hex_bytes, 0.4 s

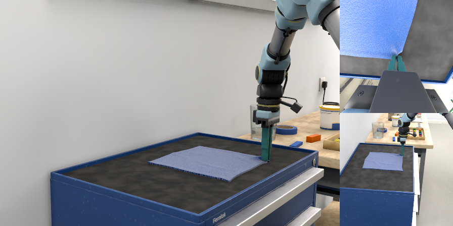R 284 320 1239, -1 100 0, 60 0 80, 5. Camera 1297, 0 16 99, 100 -1 0

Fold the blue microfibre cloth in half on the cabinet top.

80D7ED76D7F98077FEFFF
